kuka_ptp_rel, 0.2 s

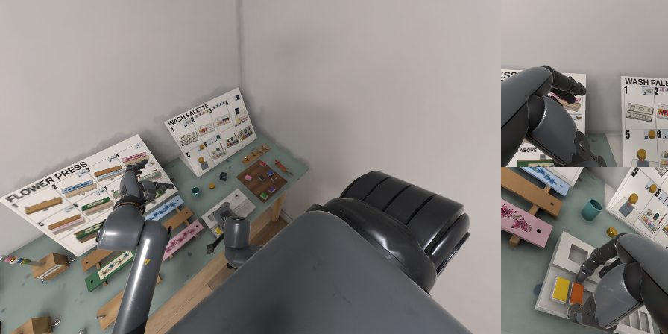R joints -23 21 -45 114 -32 -61 61, 361 -110 838, 0 2 -100, 99 -15 0, 17, tips 17 24 124, 26 70 125, 6 45 63, -14 42 56. L joints 2 16 -39 117 -20 -44 82, 548 -7 1073, 42 -64 -65, -91 -29 -30, 96, tips 17 13 122, 29 -106 123, 6 -107 125, -18 -107 121. Torso joints 788. Base. Camera 108 -46 1535, 48 -38 -79, -62 -78 0

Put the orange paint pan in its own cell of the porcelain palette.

R: PTP_REL {A1 -0.03, A2 1.40, A3 1.10, A4 3.64, A5 2.51, A6 -1.81, A7 -2.53}
R: GRIP(22.6)
R: SET_thumb({thumb_x -0.1, thumb_y -2.8, thumb_z 0.0})
R: SET_index({index_x 0.1, index_y 2.9, index_z -0.2})
R: SET_middle({middle_x 0.0, middle_y -1.1, middle_z 6.0})
R: SET_ring({ring_x -0.1, ring_y -1.0, ring_z 5.1})
